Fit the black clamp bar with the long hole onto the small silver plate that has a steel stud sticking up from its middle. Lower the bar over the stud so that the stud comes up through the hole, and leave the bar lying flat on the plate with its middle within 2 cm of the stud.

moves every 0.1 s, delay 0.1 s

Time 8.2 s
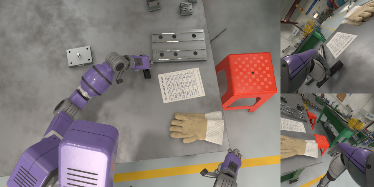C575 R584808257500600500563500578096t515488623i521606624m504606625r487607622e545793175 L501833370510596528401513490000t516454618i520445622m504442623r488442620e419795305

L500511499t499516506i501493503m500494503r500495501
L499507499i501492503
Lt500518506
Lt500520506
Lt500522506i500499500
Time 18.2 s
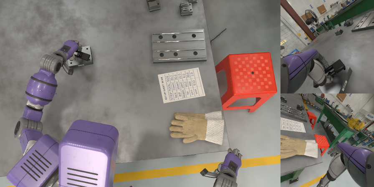C575 R584808257500600500563500578096t515488623i521606624m504606625r487607622e545793175 L419825386507599515463516409026t514474624i520433625m503433625r488433621e381794288

L501500502
L501500502
L501500503499500501500
L501499503497500501500
L501499503494500502500
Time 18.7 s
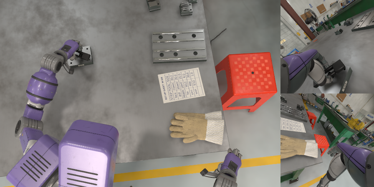C575 R583808257500600500563500578096t515488623i521606624m504606625r487607622e545793175 L420825386506599512463514408026t514474624i520434625m504433625r488434621e382793290

L501500503492500503500
L500501502493500503500
L500502501495500502500
hold
hold
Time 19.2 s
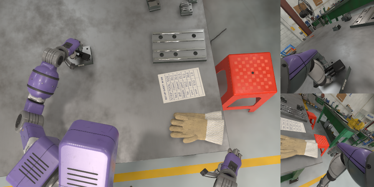C575 R584808257500600500563500578096t515488623i521606624m504606625r487607622e545793175 L420827387502600502462503407026t514474624i520433625m504433625r488433621e383790295

hold
L500505500
L500510500
L500512499
L500508499
hold
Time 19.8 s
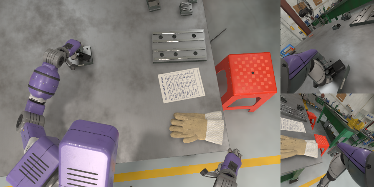C575 R584808257500600500563500578096t515488623i521606624m504606625r487607622e545793175 L420830387502600502462503407026t514474624i520433625m504433625r488433621e384791294

L500500500
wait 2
L500501500t500483495i501510497m500504498r500503499
Lt500501500i500501500m500501500r500501500
Li500499500m500499500r500499500
Lt500501500i499498500m500498500r500498500
Lt500501500i500498500m500498500r500497500
Lt500502500i500498500m500497500r500497500
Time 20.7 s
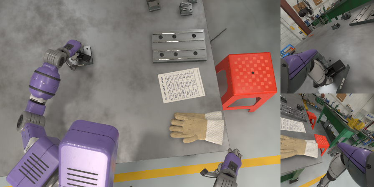C575 R584808257500600500563500578096t515488623i521606624m504606625r487607622e545793175 L420831387502600502462503407031t514476624i520431626m503431626r487431621e384791295

Lt500509500i500493500m500493500r500492500
Lt501509500r500494500
Lt501508500i501496500
Lt501505500m501499500
L500497500
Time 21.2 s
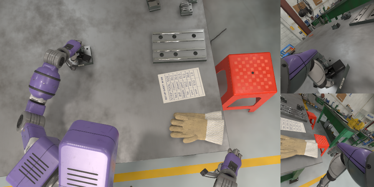C575 R584808257500600500563500578096t515488623i521606624m504606625r487607622e545793175 L420831387502600502462503407045t515484624i521424626m504424626r487424622e384791295

L500489500t501502500
L500477499500500500500t500499500
L500465497t500497500
L500459494t500496500
L500459490
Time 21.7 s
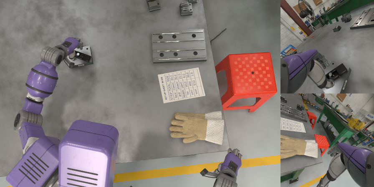C575 R584808257500600500563500578096t515488623i521606624m504606625r487607622e545793175 L420818385502600502462503407045t515484624i521424626m504424626r487424622e381788296

L500463487
L500469487e495495501
L500480491
L500490496
L500498499
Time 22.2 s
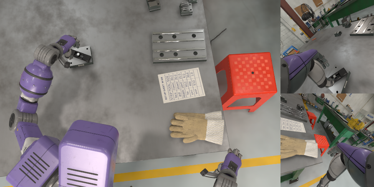C575 R584808257500600500563500578096t515488623i521606624m504606625r487607622e545793175 L420805380502600502462503407043t516482624i521424626m504424626r487424622e378786296

hold
hold
hold
hold
hold
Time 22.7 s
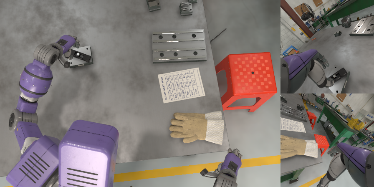C575 R584808257500600500563500578096t515488623i521606624m504606625r487607622e545793175 L420805380502600502462502407043t516482624i521424626m504424626r487424622e378785296

hold
hold
hold
hold
hold
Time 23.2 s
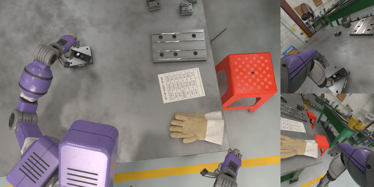C575 R584808257500600500563500578096t515488623i521606624m504606625r487607622e545793175 L420805380502600502462502407043t516482624i521424626m504424626r487424622e378785296

done
